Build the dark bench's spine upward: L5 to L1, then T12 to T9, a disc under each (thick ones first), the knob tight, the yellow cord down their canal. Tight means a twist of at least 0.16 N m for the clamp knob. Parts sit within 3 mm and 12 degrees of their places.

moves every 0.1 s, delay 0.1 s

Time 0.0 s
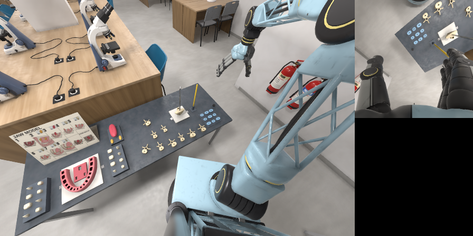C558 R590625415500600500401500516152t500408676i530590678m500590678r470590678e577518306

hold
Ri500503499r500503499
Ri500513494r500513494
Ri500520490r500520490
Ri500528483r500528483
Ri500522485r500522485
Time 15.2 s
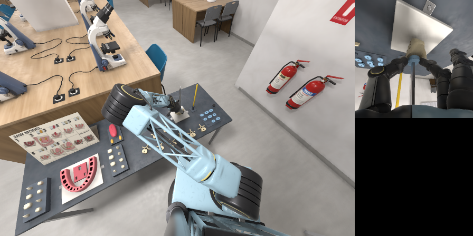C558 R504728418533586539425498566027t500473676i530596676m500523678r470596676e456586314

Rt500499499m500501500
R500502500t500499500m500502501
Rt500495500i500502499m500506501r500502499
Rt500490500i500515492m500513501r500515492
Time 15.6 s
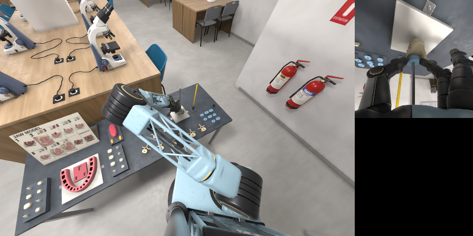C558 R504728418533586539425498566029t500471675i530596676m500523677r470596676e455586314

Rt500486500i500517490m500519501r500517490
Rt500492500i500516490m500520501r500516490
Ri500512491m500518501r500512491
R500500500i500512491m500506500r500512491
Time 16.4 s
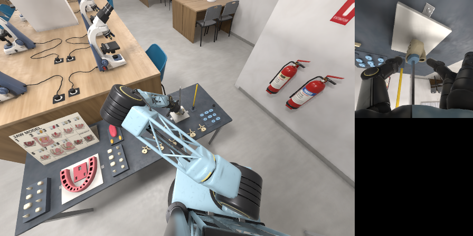C558 R501726413533586539426498568065t500456675i530624657m500544679r470624657e453584308

R487486466501514499500m500500499
R491492463501518499500r500501500e470525450
R496496462500519499500e475527457
R500497464500520499500
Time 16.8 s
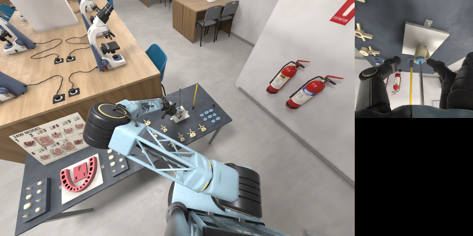C558 R498721398542585531444497583066t500455675i530625657m500544678r470625656e442591289

R504499466501520499500
R506502466501520499500
R509503467500520499500
R511504470500520500500e493517487
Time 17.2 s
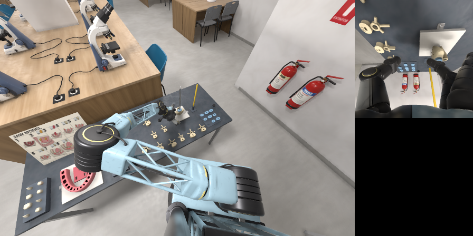C558 R499721384549585521467496594066t500455675i530625657m500544678r470625657e437598278

R513506473500520500500
R515507476500520499500
R516508479500519500500
R518509481500519500500
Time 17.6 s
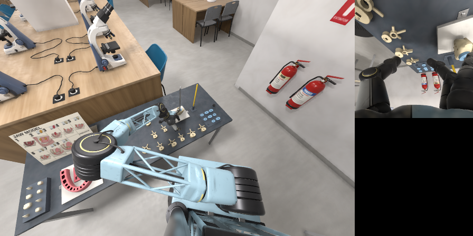C558 R505724373553585506496495600066t500455675i530625657m500544678r470625657e436604276

R519510485500519500500e500514514
R520510489500520500500
R519510492500520500500
R519509495501519500500
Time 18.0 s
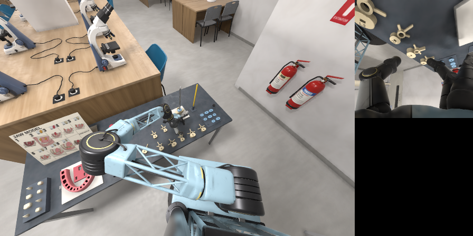C558 R513728366553585492525494597066t500455675i530625657m500544678r470625657e436609284

R518509497501519500500e505513525
R518508498500519500500e506512526
R519508499500519500500e508511529
R519507500501519500500e510509530
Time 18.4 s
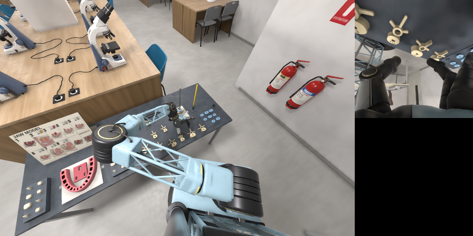C558 R521732365549585478552493585066t500455675i530625657m500544678r470625657e439614295

R518506500501519500500e511508530
R517506501501519500500e512508530
R517504501501519500500e512506528
R516503499501519500500
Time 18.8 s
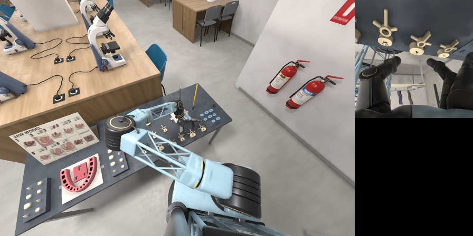C558 R528735365541585466574491567066t500455675i530625657m500544678r470625657e443618308

R513503498500516500500
R511503498500513500500
R507504498500509500500
R504504498500505500500
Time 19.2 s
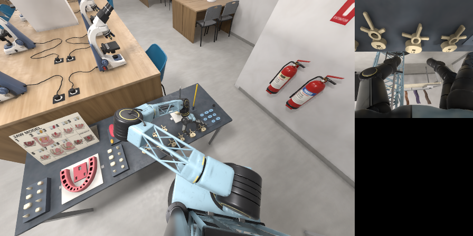C558 R533736364532585458587490548066t500455675i530625657m500544678r470625657e448619316

hold
hold
hold
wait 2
R501508500e499508500
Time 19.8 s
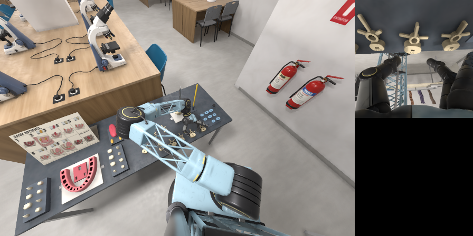C558 R534737364531585457588490546066t500455675i530625657m500544678r470625657e448619317

R501517500e499513501
R500521500e500515502
R500520501501499500500
R500515500
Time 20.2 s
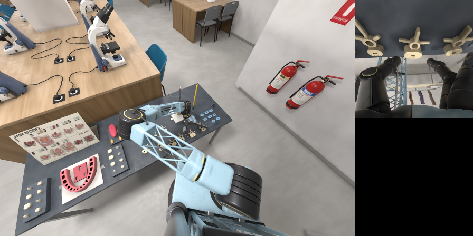C558 R534744364532585457588490546066t500455675i530625657m500544678r470625657e448625318

R500509500
R501505500
hold
hold
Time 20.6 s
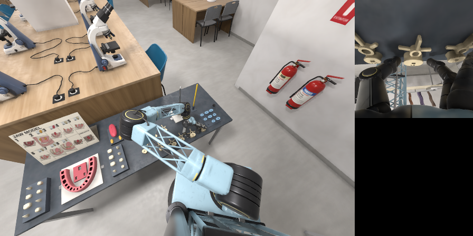C558 R534747364532585458588490546066t500455675i530625657m500544678r470625657e449626318

hold
hold
R499500499t500503500m500497500
Rt500507500m500493500
Rt500510500m500490500
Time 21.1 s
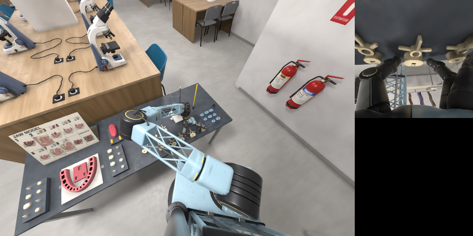C558 R534747364532585458588490547062t500457676i530625657m500542678r470625657e448626318

R500500500t500512500m500489500
Rt500501500m500498500
R500499500t500505499i500498502m500491498r500497502
R500496500t500509498i500494505m500483496r500494506
